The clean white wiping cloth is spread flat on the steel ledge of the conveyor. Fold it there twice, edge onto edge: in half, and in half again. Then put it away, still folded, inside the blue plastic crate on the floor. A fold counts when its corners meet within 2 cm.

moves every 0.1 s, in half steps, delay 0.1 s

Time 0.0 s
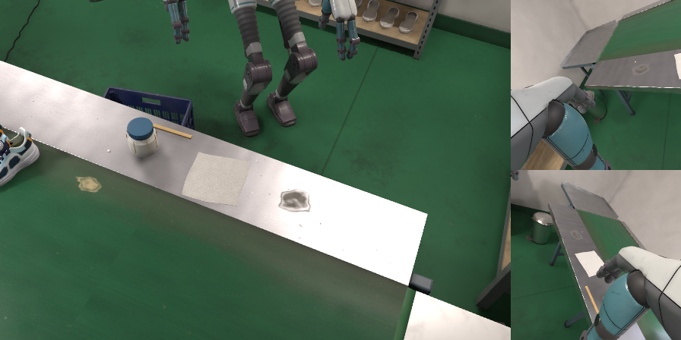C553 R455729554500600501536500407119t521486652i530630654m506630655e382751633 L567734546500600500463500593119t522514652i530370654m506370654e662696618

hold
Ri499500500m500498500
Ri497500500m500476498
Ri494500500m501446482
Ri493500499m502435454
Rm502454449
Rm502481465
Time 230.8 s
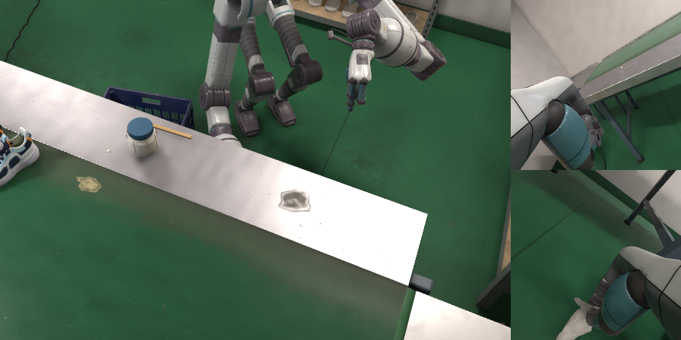C553 R494960503500600500456500410000t520536653i527556652m509556579e474884637 L588786531499592461502539592000t530446600i526440654m508446593e672815620

R514404519
R516406518t502511497
R517406520500496500500
R518406521500492500500e477496512
R517404520499488498500e470494507
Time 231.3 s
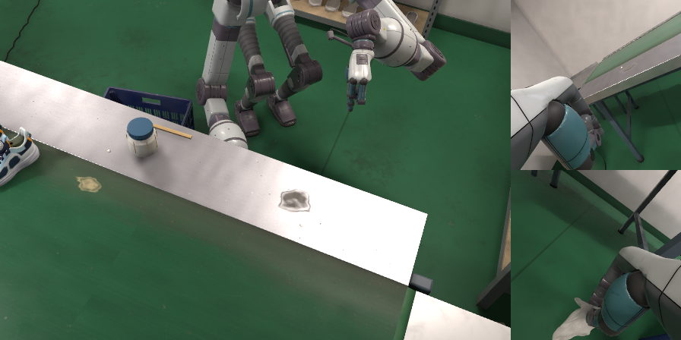C553 R498934509501600499458499409000t520536653i527555652m509556579e470884643 L588786531499592461502539592000t530446600i526440654m508446593e672815620

R517404520497486500500e469494506
R519404518497482500500
R522404519496480498500
R520404520493476498500
R520406520493472498500
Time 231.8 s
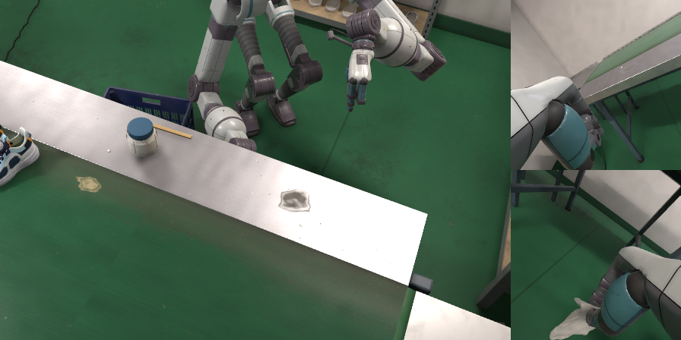C553 R503908515502600494475494403000t520536653i527555652m509556579e460882645 L588786531499592461502539592000t530446600i526440654m508446593e672815619

R519408518490468497500
R519414518490466497500e435474494
R519420518490464497500
R519428516490464497500
R517436512490466497500
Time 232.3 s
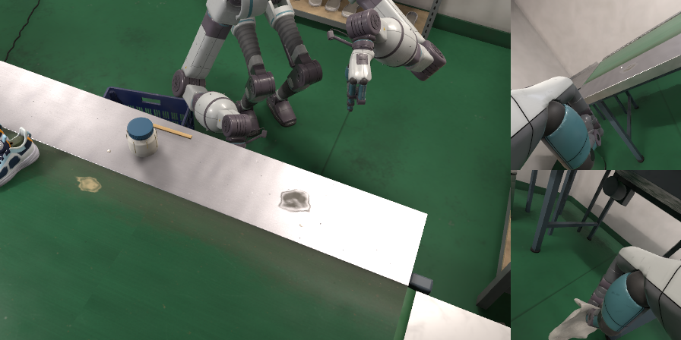C553 R508885519506599485506485401000t521536653i527555652m509556579e444875644 L588786531499592461502539592000t530446600i526440654m508446593e672815620

R516440511491466494500
R516444511491464494500
R516448511489464496500
R514454509489466496500
R513456508489466496500
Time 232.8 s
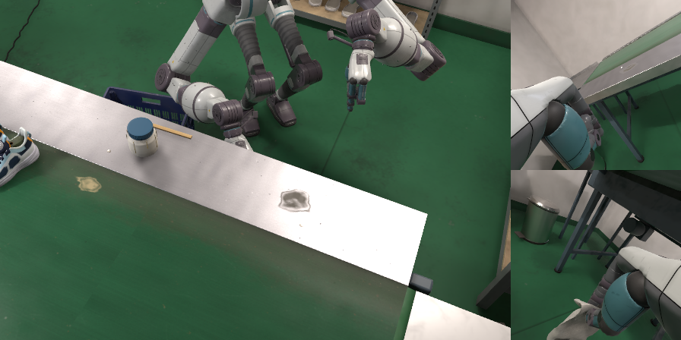C553 R513870523514597478536475410000t521536653i527556652m509556579e429866641 L588786531499592461502539592000t530446600i526440654m508446593e672815620

R513458508490464497500
R513462508490464497500
R512466506489466496500
R511468504491468494500
R510476503492472496500
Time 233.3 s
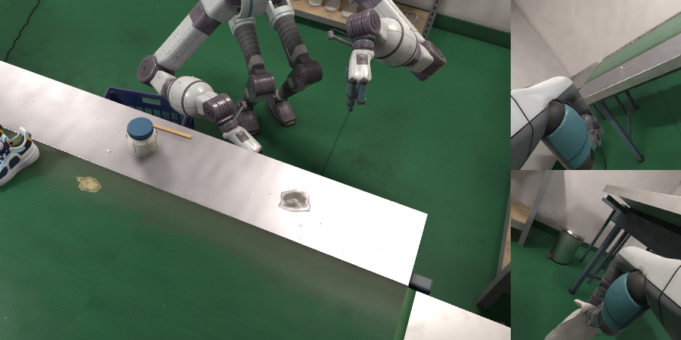C553 R517860525523594475562466429000t521536653i527556652m509556579e415853636 L588786531499592461502539592000t530446600i526440654m508446593e672815620

R507482500493478498500
R504490499498488497500
hold
hold
hold
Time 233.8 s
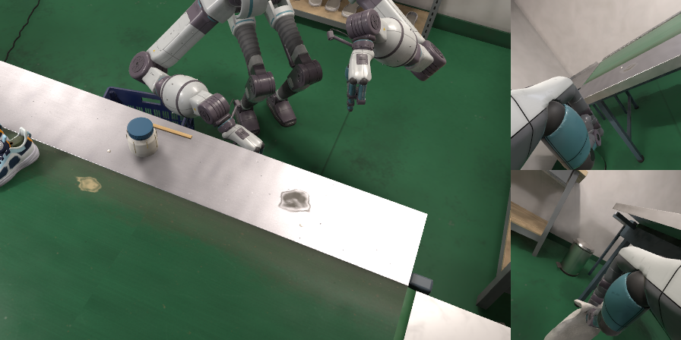C553 R518857525527593475568463437000t521536653i527556652m509556579e411848634 L588786531499592461502539592000t530446600i526440654m508446593e672815619

R499498498 L500498500
R499490498e490478497 L500488500e487504500
R500476500e482456493 L500476503e476502501
R500464500e481440494 L500464503e472492506
R500456503498500501500e482434496 L500456503e473480508
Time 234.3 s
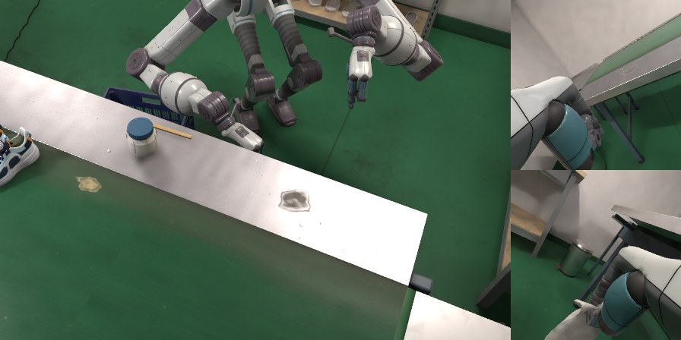C553 R518852525527593475568463437000t521536653i527556652m509556579e408840633 L588781532499592461502539592000t530446600i526440654m508446593e668814620

R500446500e482430493 L498448501499500498500e474472505
R500448500e485434494 L498448501e475468504
R500454500e490440497 L502454499e482468509
R500456500e492442499 L502456499e483466510
R500456500499500498500e492444499 L500458500e484466512
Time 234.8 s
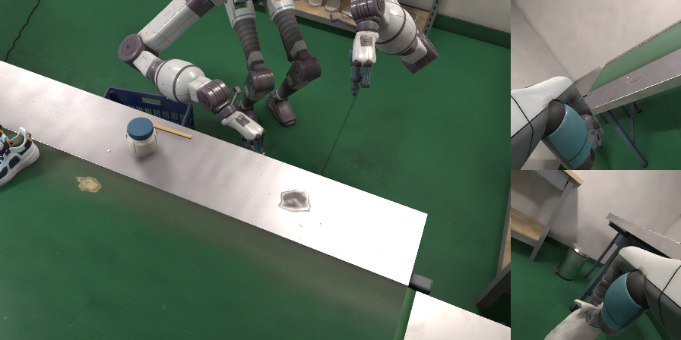C553 R518839525527593474568463437000t521536653i527556652m509556579e405822631 L588768532499592461503539592000t530446600i526440654m508446593e662805622

R499460498e496448501 L498460501e487466512
R500462500e497450500 L500462500e487466512
R500460500e496448498 L502460499e488466511
R500460500e495448496 L500460500e487466510
R500460500e495450496 L499460498e486468508
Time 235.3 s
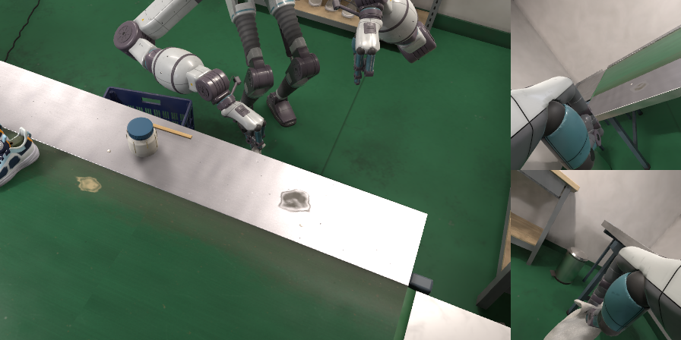C553 R518827525528592474568462437000t521536653i527556652m509556579e403808631 L588756532499592461503539592000t530446600i526440654m508446593e658796624

R500462500e496452498 L499460498e486468508
R500464500e496452498 L500464500e487470510
R500464500e496452498 L502464499e487470510
R500462500e495450496 L502464499e486470508
R500462500e495450496 L500462500e485470506
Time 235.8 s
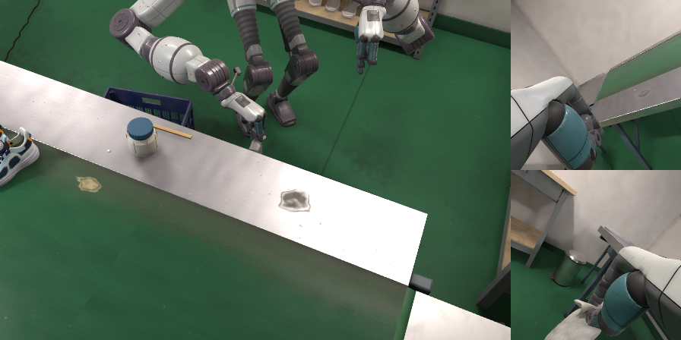C553 R518817525527592474568462437000t521536653i527556652m509556579e402795630 L588746532499592461503539592000t530446600i526440654m508446593e654787626

R498466501501500502500e495450496 L500466500e482474506
R498474501e496452498 L500474500e483480510
R500484500e495462496 L502486499e482492509
L502498499501500502500e484504502
R500500500502500499500 L499502498
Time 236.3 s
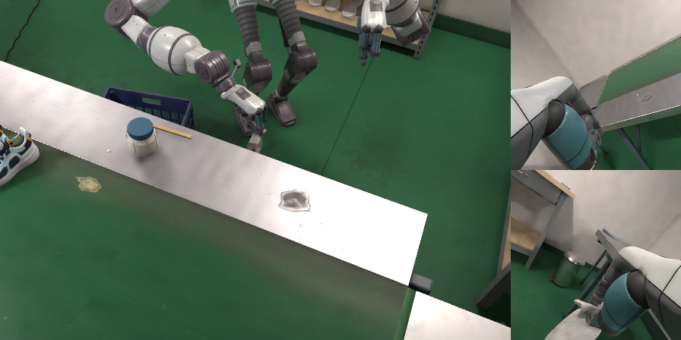C553 R518811525527593474568463437000t521536653i527556652m509556579e401784630 L588740532499592461503539592000t530446600i526440654m508446593e650783628

hold
L500496500
hold
hold
hold
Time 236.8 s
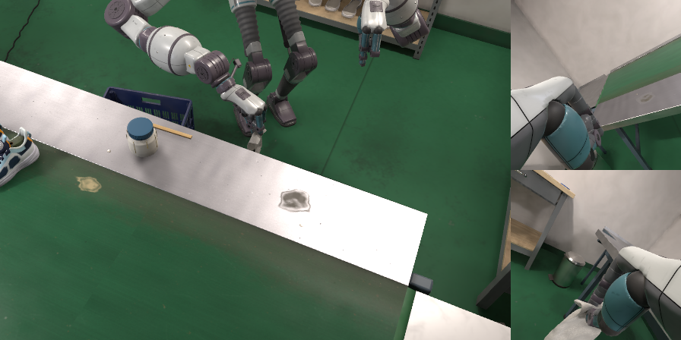C553 R518811525527593475568463437000t521536653i527556652m509556579e400784630 L588740531498592462503538592000t530446600i526440654m508446593e649783628

R500500500
hold
hold
hold
hold
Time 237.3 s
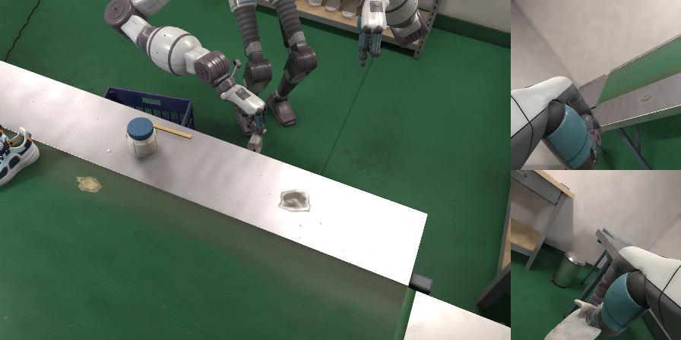C553 R518811525527593475568463437000t521536653i527556652m509556579e400784630 L588740531498592462503538592000t530446600i526440654m508446593e649783628

hold
hold
hold
hold
R500480500
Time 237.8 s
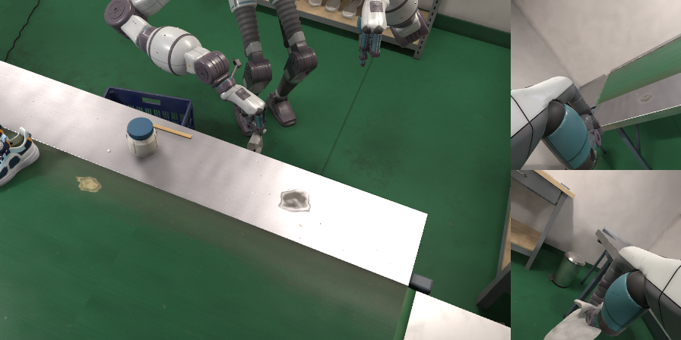C553 R518811525527593475568463437000t521536653i527556652m509556579e400784630 L588740531498592462503538592000t530446600i526440654m508446593e649783628

R500460500500498500500
R500444500
R499436498
R498426497501498502500
R498418497
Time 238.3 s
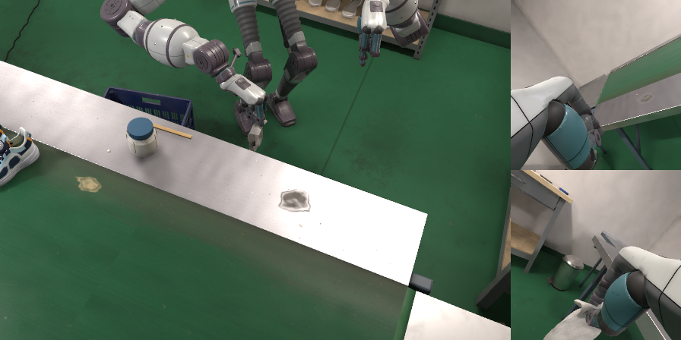C553 R518796525527593475569463437000t521536653i527556652m509556579e398777625 L588740531498592462503539592000t530446600i526440654m508446593e649783628

R496414495500498500500
R494414495
R490412493503496500500
R490412490
R486414485502498503500
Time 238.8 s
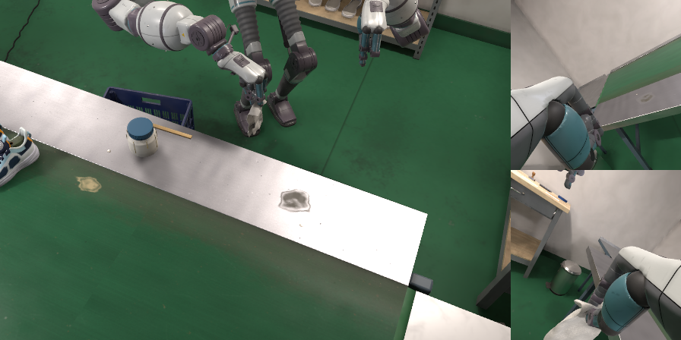C553 R516772523527593477570464439000t521536653i527556652m509556579e395764617 L588740531498592462503539592000t530446600i526440654m508446593e649783628

R480420480502496503500
R470432467502496503500e505468471
R462448453504496505500e513478468
R460466437505496504500e521490464
R459480426505498504500e527500462
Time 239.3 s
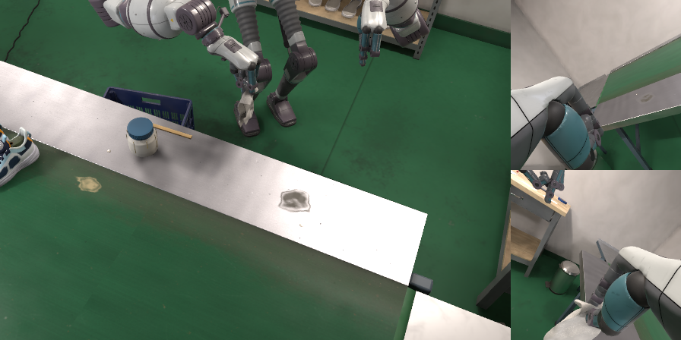C553 R507756512524595481574469440000t521536653i527556652m509556579e397756608 L588740531499592461503539592000t530446600i526440654m508446593e649783628

R461490422504500505500e533506457
R463492421504498505500
R465496421504498505500
R467500420502498506500
R470510420503498508500
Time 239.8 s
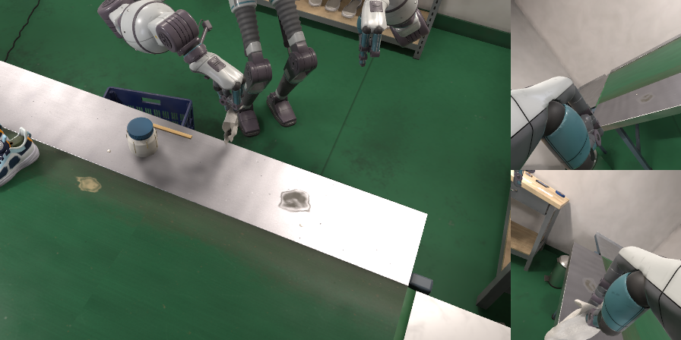C553 R497754491520597485577475441000t521536653i527556652m509556579e408758596 L588740531499592462503539592000t530446600i526440654m508446593e649783628

R477522422503498508500
R497540432503500508500
R519554446503500508500
R537562459503500508500
R550564470503502508500
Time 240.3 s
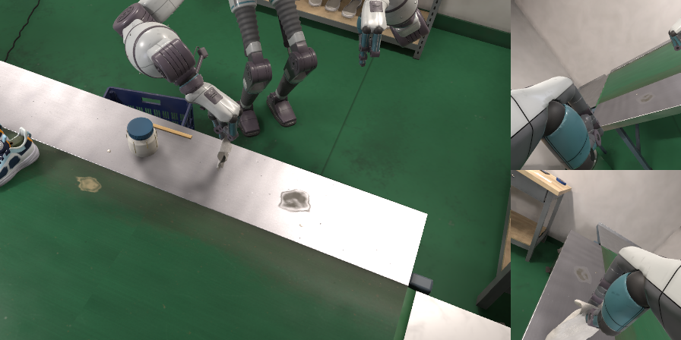C553 R498765474515598491579483442000t521536653i527556652m509556579e422761584 L588740531499592462503538592000t530446600i526440654m508446593e649783628

R555558476502502506500
R553550477502502506500
R547542479
R541534481500500503500 L500500500
R534526485
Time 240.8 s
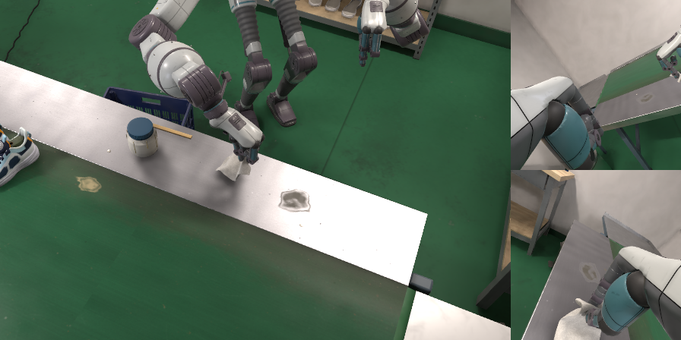C553 R511777469511599493579487441000t521536653i527556652m509556579e432765579 L588740531499592462503538592000t530446600i526440654m508446593e649783628

R527518490
R515510496
R504502499
R500500500
hold
hold
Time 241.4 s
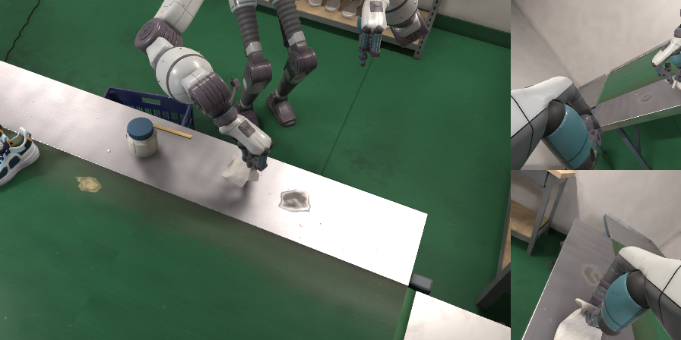C553 R515781467510599493580487441000t521536653i527556652m509556579e436767577 L588740531498592461503539592000t530446600i526440654m508446593e649783628

hold
hold
R497500500
hold
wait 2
L468508487494504499500
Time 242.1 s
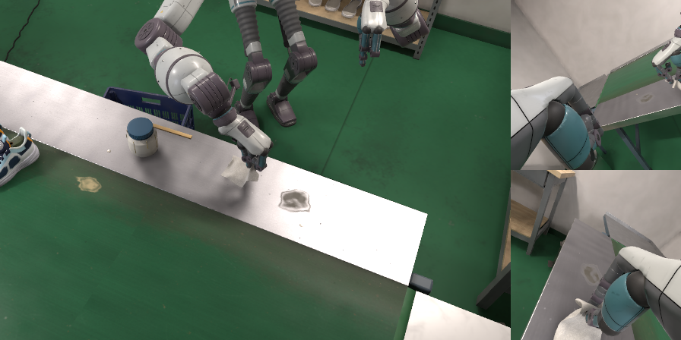C553 R515781467510599492580487441000t521536653i527556652m509556579e436767577 L588740531498592462503539592000t530446600i526440654m508446593e649783628

L434516475490510500500
L412524466486512501500e477508492
R500500500 L405528461484514502500e495494494
L405532461484514502500e506484491
L407536463485514504500e490498490
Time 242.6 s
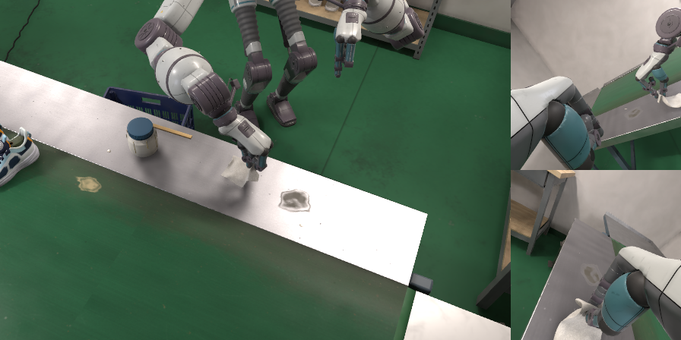C553 R515781467510599492580487441000t521536653i527556652m509556579e436766577 L566746522494587451512549586000t530446600i526440654m508446593e645783625

L407540463485516504500e465520494
L407544460485514504500e452532496
L410546458485514504500e448532497
L410548458486514505500e446532498
L411550459486512505500e446530498
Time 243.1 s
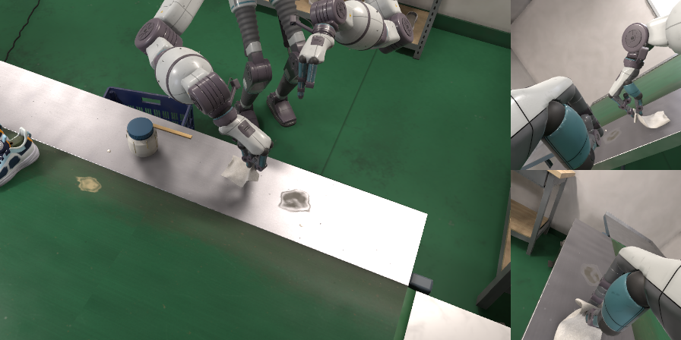C553 R515780467510599492580487441000t521536653i527556652m509556579e436766577 L540758510485581443521559578000t530446600i526440654m508446593e633789623

L413552458486512505500
L415556457486514505500
L418558454486514505500
L424564452486512505500e446522501
L428566451486510505500e457506493
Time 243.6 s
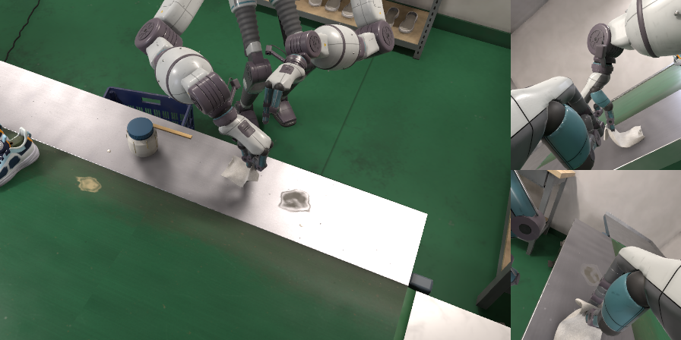C553 R515781467510599492580487441000t521536653i527556652m509556579e436767577 L517773498475573437527568568000t530446600i526440654m508446593e617795622

L434568449491508504500e473482478
L441564449495506504500e479466468
L457552457e483466470
L476538468e486474478
L491520482e494488489
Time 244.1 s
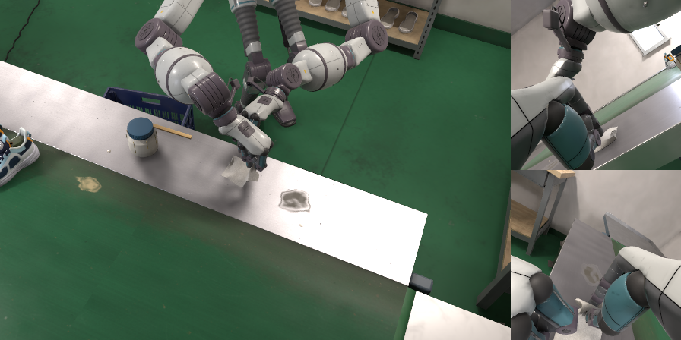C553 R515781467510599493580487441000t521536653i527556652m509556579e436767577 L503788486471570435529571564000t530446600i526440654m508446593e611788615

Le499496496
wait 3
L500500500
hold
hold
L500498503
hold
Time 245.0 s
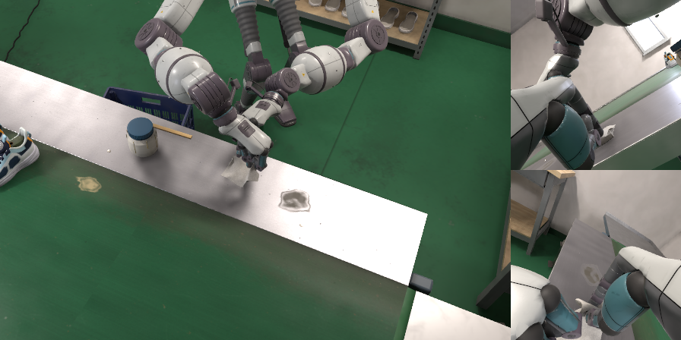C553 R515781467510599493580487441000t521536653i527556652m509556579e436767577 L503789485471570435529572564000t530446600i526440654m508446593e611788614

L500500500
hold
L496502498
L488504497e494492495
L483508498e494488492
L486512498e495490494
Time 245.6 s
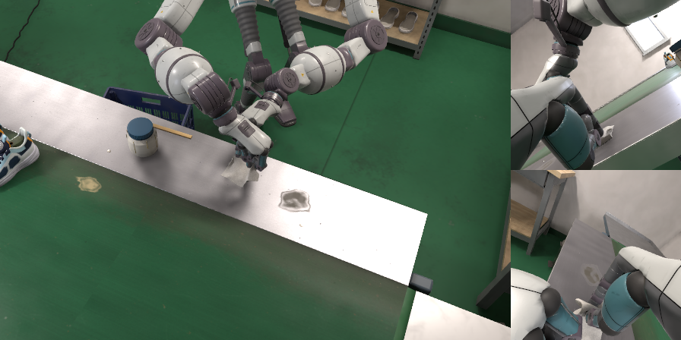C553 R515780467510599492580487441000t521536653i527556652m509556579e436766577 L502789485471570435529572564000t530446600i526440654m508446593e610786613

L493514498e499494496
L496512498e504492495
L497510500e506492495
L500506500e508490494
R498506501504500505500 L500506500e508492497
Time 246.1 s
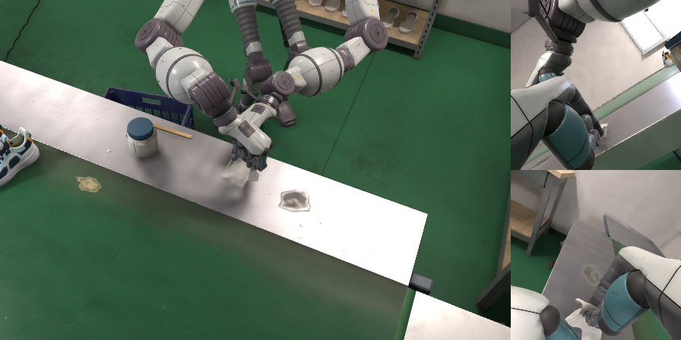C553 R515781467510599493580487441000t521536653i527556652m509556579e436767577 L500792484471570435528572564000t530446600i526440654m508446593e610784612

R494516502507496510500 Le504496499
R491522504511492514500
R487518510514488522500 Li500501500
R482514513513490520500
R481512514507494510500 L502504499
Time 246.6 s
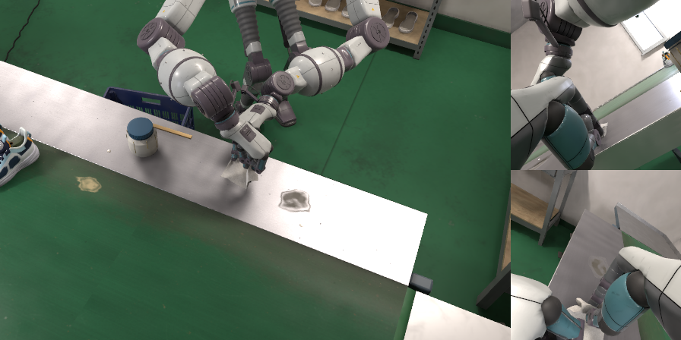C553 R512785469497600501584503446000t521536653i527555652m509556579e439763574 L500792484470570435528572564000t530446600i526439654m508446593e611784611

R478516514 Li500502499
R478518514 L500504500499500498500i500503499
R486516511
L502504499
Li500504499
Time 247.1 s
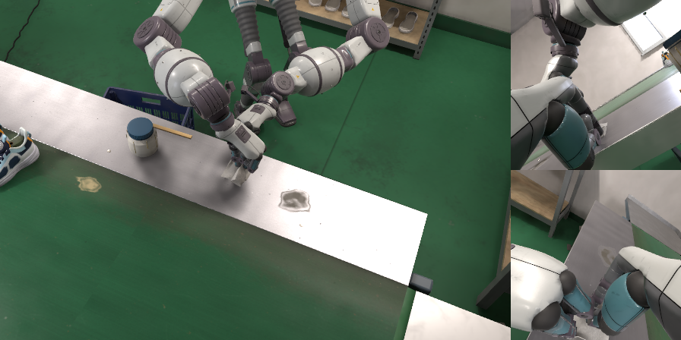C553 R507789473495600503585506447000t521536653i527555652m509556579e435764576 L500793485471569434529572563000t530445600i526439654m508446593e611784612

hold
Li500504499
Li500504499
hold
R502502499
Li500504499
hold
R499500498 Li500505498
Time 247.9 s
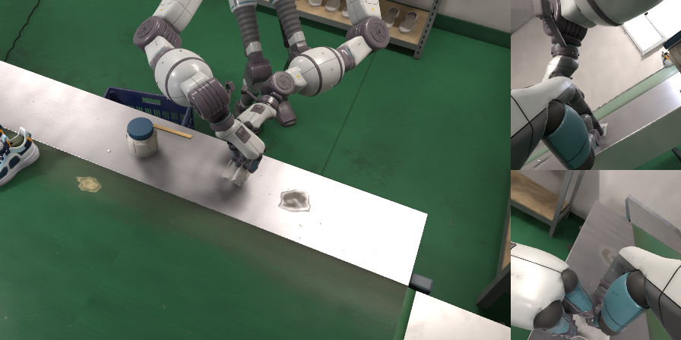C553 R508789472495600503585506447000t521536653i527555652m509556579e436764576 L500792484471569434529572563000t530446600i526439654m508446593e611784612

hold
hold
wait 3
R500502500504500499500
R500502503509502498500
R500502503510502497500
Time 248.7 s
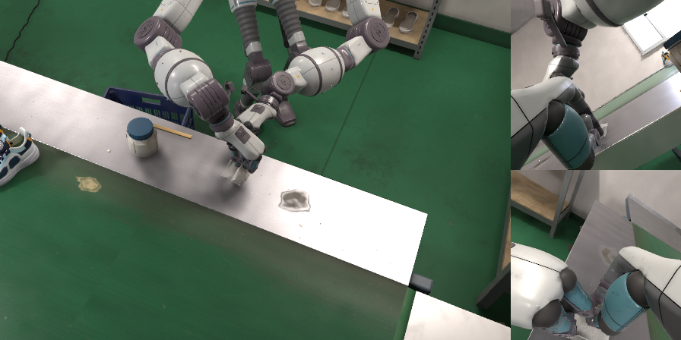C553 R507789473495600507584507447000t521536653i527555652m509556579e436764576 L500792484471569434529572563000t530445600i526440653m508446593e611784612

R500502503510502497500
R500502503510502497500
R500502503510502497500
hold
Li500504498
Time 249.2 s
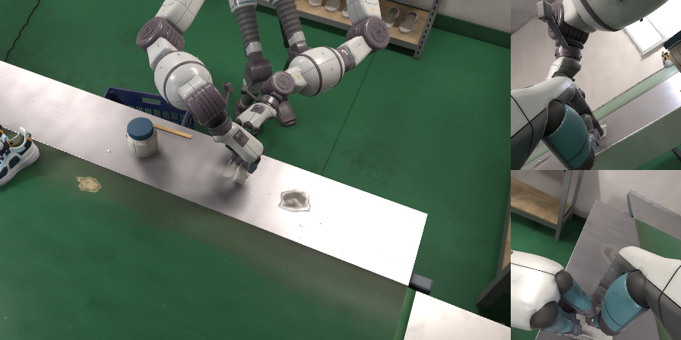C553 R507789474498599515584510446000t521536653i527555652m509556579e438764574 L500792484471569434529572563000t530445600i526440653m508446593e611784612

R500502500
hold
hold
Rt501507499i499504501m500499503 Li501505498
Rt501498500i497519504m500500507 Li501507497
Rt501492500i496529503m500499512 Li501508497
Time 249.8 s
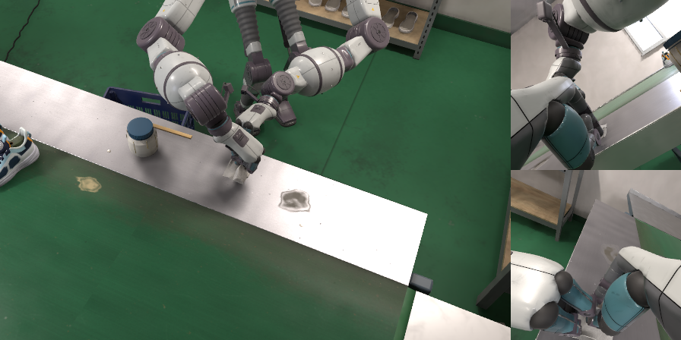C553 R507789474498599515584510446000t521536653i526557653m509555581e438764574 L500792484471569434529572563000t530445600i526441653m508446593e611784612

Rt501490500i496532501m500499510 Li501509496
Rt500493500i498519498 Li502509496
Rm500500502 Li502510496
Li502509496
Li501509496
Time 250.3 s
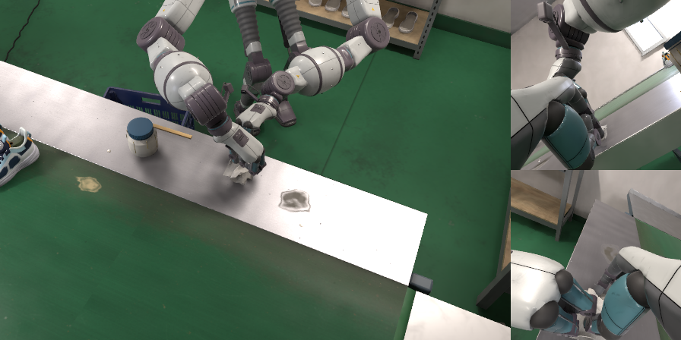C553 R507789474498599515584510446024t522527653i522589654m509554592e438764574 L500792485471569434529572563000t530445600i528446651m508446593e611784611

Li501509495
Li502513494
hold
R500502497
R499500496 Li502510495
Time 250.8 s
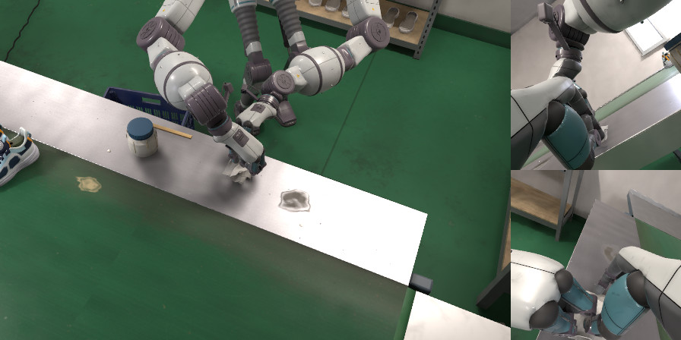C553 R507789474498599515584510446025t522527653i522589654m509554592e438764574 L500792485470569434529572563000t530446600i527448651m508446593e611784611

R501500494 Li502509495
R502500493497498502500 Li502509496
R502500493496498505500 Li502508496
R502498493495498506500
R502498493494496505500 Li502510495
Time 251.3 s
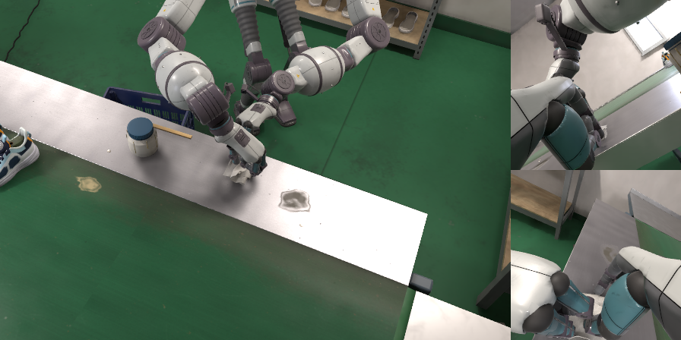C553 R508788473495599512584511447025t522527653i522589654m509554592e439763574 L500792485470569434529572563000t530448601i527445652m508446593e611784611

R502498496494496505500 Li502509495
R502500496495496506500
R502500496495498506500 Li501507496
R502500496495498504500
Li500505498
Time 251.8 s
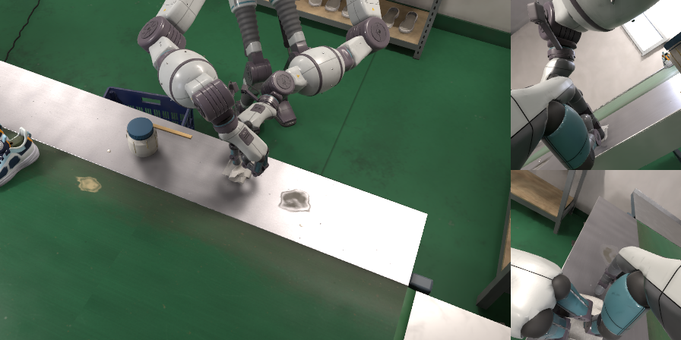C553 R508788472490599507585512449025t522527653i522589654m509554592e439762573 L500792485470569434529572563000t530445600i527447650m508446593e611784611

Li501506498
Li501507497
hold
R499502498
R494504499503498498500 Li501506497
R490504500506498495500
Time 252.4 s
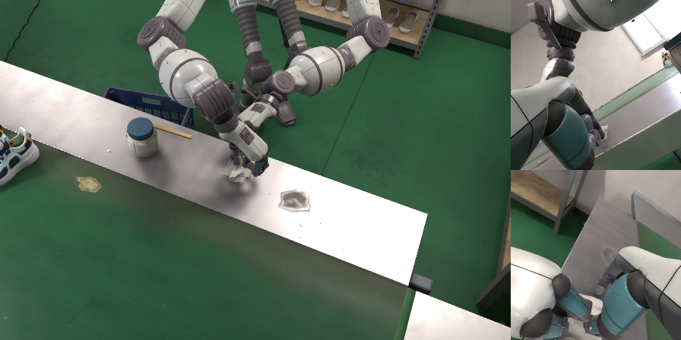C553 R508788472490599506585512449025t522527653i522589654m509554592e439762573 L500792485470569434529572563000t530446600i527448651m508446593e611784611

R487504500510498493500
R487504500510496493500
R490504500508496494500
R490504500509496496500
R488504501508498497500
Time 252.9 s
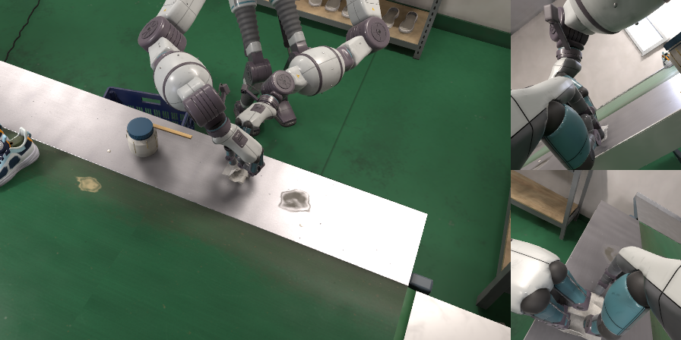C553 R505788472495599514588511453025t522527653i522589654m509554592e440762572 L500792485470569434529572563000t530446600i527448651m508446593e611784611

R488504501506498495500
R487504502506498495500
R488504501506498498500
R488502501506498498500e497492500
R490502503505500496500e493492500
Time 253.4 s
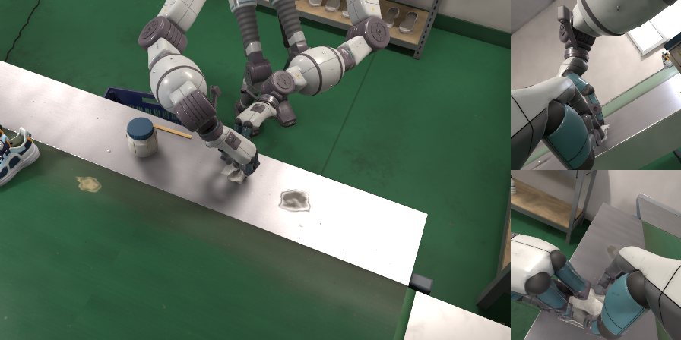C553 R502789473498598520589510455025t522527653i522589654m509554592e440761572 L500792485470569434529572563000t530446600i527448651m508446593e611784611

R490502503503500498500
R490502503
R490502503
R490502503
R490504503502500499500
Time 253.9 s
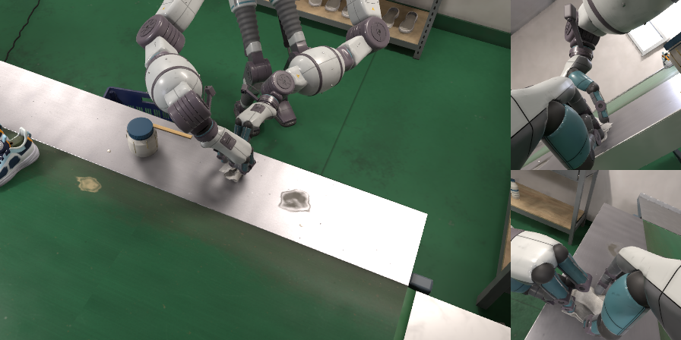C553 R499789475500598521589510456025t522527653i522589654m509554592e438761573 L500792485470569434529572563000t530446600i527448651m508446593e611784612

R490504503 Li501507497
R490504503
R491502504
R489502506
R488502504 Li501506497
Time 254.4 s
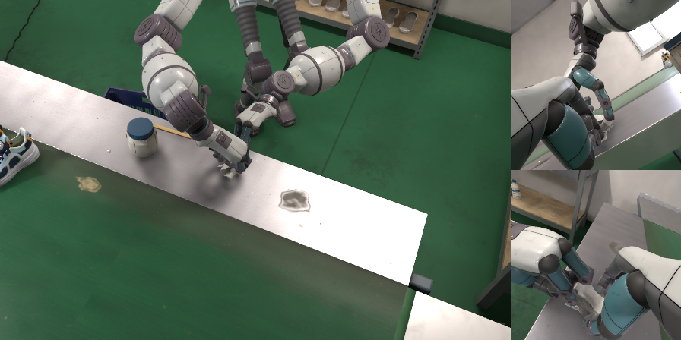C553 R497789476500598522589510456025t522527653i522589654m509554592e436761575 L500792485470569434529572563000t530446600i527447651m508446593e611784612

R490502503
R490502503
R491502504 Li501505498
R491502504
R490502503
